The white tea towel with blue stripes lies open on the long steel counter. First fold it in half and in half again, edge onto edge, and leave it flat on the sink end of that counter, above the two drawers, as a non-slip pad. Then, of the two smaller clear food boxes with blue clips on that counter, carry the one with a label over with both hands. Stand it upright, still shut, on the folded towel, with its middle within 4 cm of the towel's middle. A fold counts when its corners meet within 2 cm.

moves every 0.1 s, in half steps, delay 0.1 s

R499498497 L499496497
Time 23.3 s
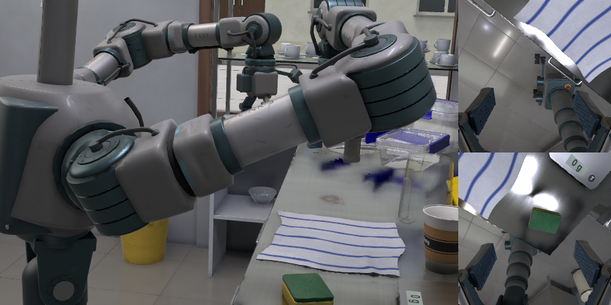C513 R542562517500600500540500409096e540521438 L517572600500600501540501409096e444530632

B500503498
B500509492
L496498500 B501519484
R494496506 B502529477
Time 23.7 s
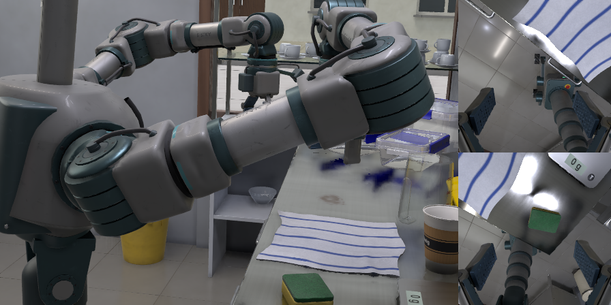C513 R542562516500600501538501408096e538522439 L518572600499600501538501408096e446530635

B503538470
B504545463
B504552456
B505558451
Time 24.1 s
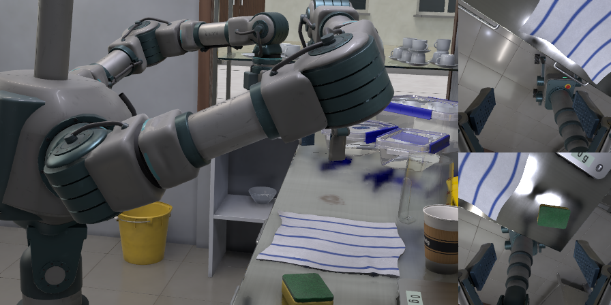C513 R537562524500600500528500404096e525521447 L523572610500600501528501404096e454530651

B506562448
B506565445
B506568442
B507570442
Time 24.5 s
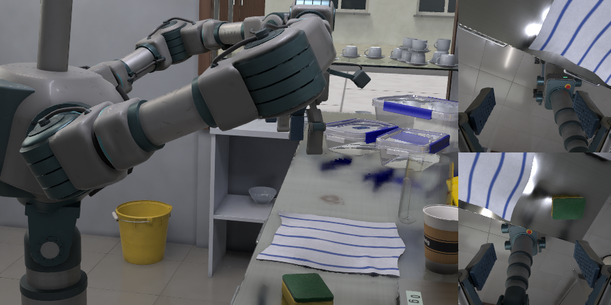C513 R531562533500600500512500401096e507521458 L531572620500600501512501401096e471530672

B507569443
B507567444
L500498500 B506564446
B505560450
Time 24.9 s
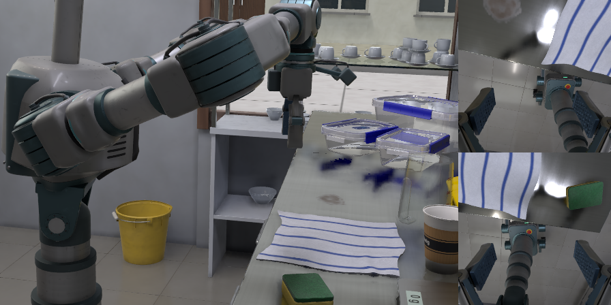C513 R528562543500600500497500400096e494522470 L541572629500600501497501400096e486530686

B505555454
B504548460
B503540466
B502532473
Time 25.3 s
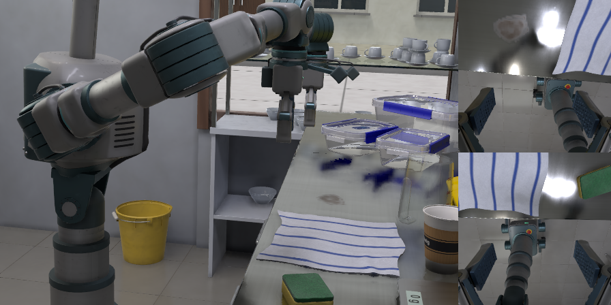C513 R526562552500600500484500401096e482522484 L551573635500600500484500401096e505530699

B502523481
B501514489
hold
hold
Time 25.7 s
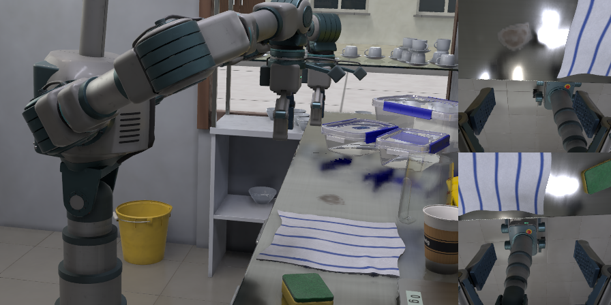C513 R526562555500600500479500402096e477522490 L554573637500600500479500402096e514529704

hold
hold
hold
hold
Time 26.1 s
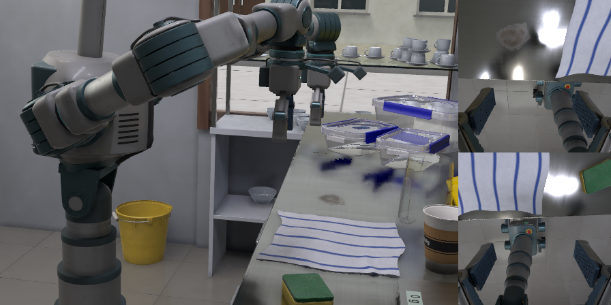C513 R525562554500600500479500402096e477522490 L554572636500600501479501402096e514529704

R501502503500506500500 L500502500500494500500
R503510499500512500494 L499506494500488500494
R508520495500520500500 L500512486500480500500
R510526495500528500489 L500520481500472500491
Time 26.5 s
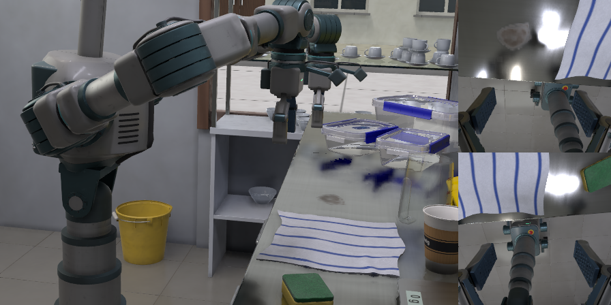C513 R527565554500600500471500404090e478522491 L554574635500600500487500401090e514530704

R512530496500534500500 L502524478500468500500
R512532496500536500495 L502524478500466500495
R513534494501538498500 L504524479501464498500
R515534495501538498495 L502524478501464498494
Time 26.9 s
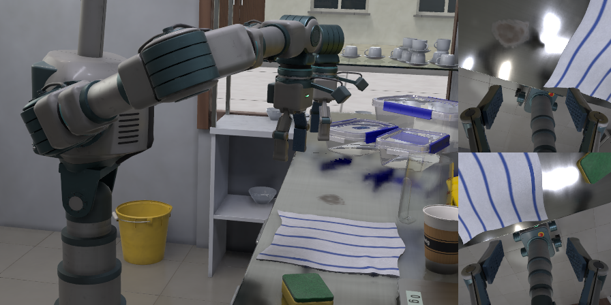C513 R530572554500600500446500416080e480525491 L556580631500600501513501401081e517531701

R512534496500536500500e508506505 L501526479500466500500
R514534497500536500495 L501526479498464499495
R514532497499536497500 L502526478498464499500e510500480
R512532496499536497495 L502524478500466500495e512502477
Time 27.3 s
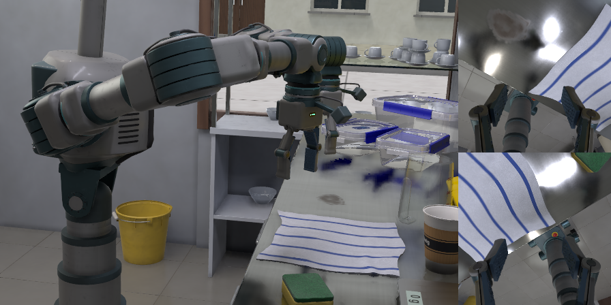C513 R534579553500600500427500431071e481526492 L556586627500600501536501407071e519532698

R513534494500538500500 L504524479500464500500e513504475
R515534495500538500494 L504526479500464500495e513510480
R515534498501536498500 L503526481498464499500e514512478
R514532497501536498495 L501524479498466499495e511506479
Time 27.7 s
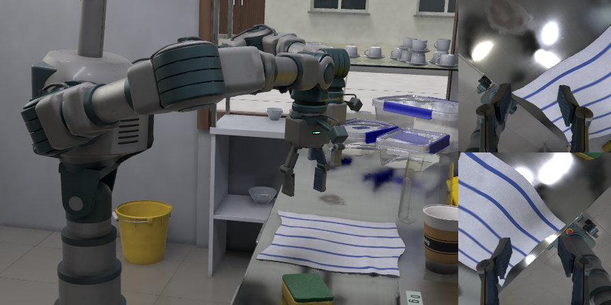C513 R537587552500600500411500454060e483528493 L558592622500600501559501420061e521533694

R512532496500536500500 L501524479501466498500e512508477
R512532496500536500495 L502524478501464498495e512510477
R514534497500536500500 L502526478500464500500
R515536495500536500495 L503526481500464500494
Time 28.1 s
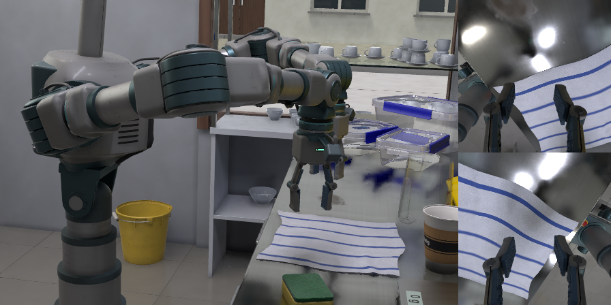C513 R541595551500600500402500480051e485531494 L559598618500600501579501438051e523534690

R517532496499538497500 L503524481498466499500
R514532497499538497495 L501524479498466499496
R513530499501534498500 L501524479500466500500
R511528498500530500500 L502522482500468500500
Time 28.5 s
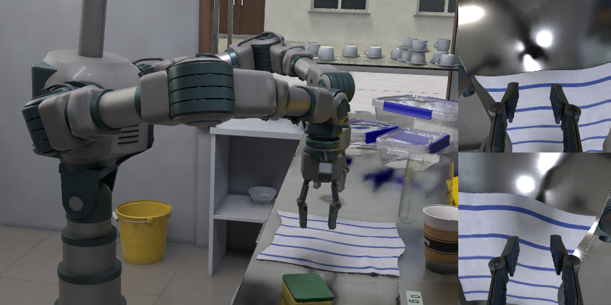C513 R545604551500600500401500511041e488535495 L560605613500600501593501464042e526537684

R508522498500524500500 L501516487499476497500
R506512499500516500500 L501508491499486497500
R501502498 L498502496500494500500
R497498501499502497500 L498498499500498500497
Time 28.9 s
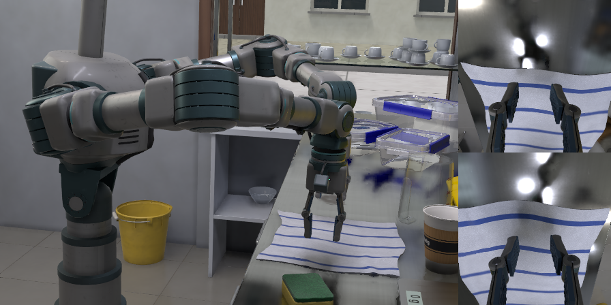C513 R547607550500600500403500524041e489537496 L560608610500600501597500476042e527538682

R497498501
R497496501500500500500
hold
L497498501
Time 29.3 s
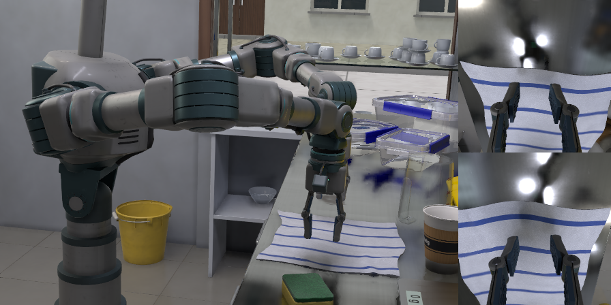C513 R547607550500600500403500524041e489537496 L560608610500600501597500476039e527538682

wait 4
L497496501
R496496500 L496494500
R496494500
hold
hold
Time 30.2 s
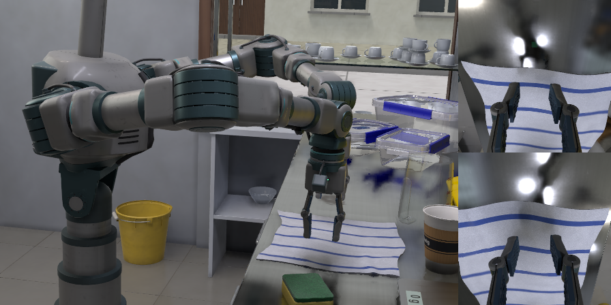C513 R546607550500600500403500524041e488536496 L560608610500600501597500476039e527538682

hold
R501510491 L504510490
R505524482 L509526482
R506536475 L512538474
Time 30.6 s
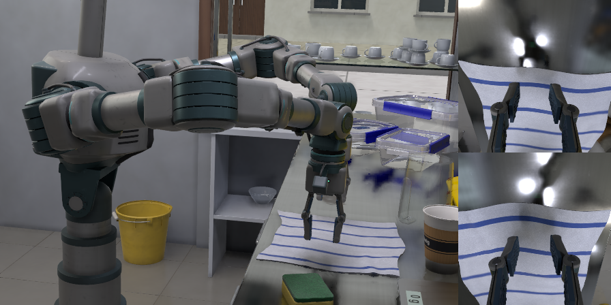C513 R547609549500600500403500524041e488537496 L561610609500600501597500476039e527538681

R506540475500502500500e504520498 L513540473
R504536483 L506536483
R500528493 L502528494
R497520501 L499520502
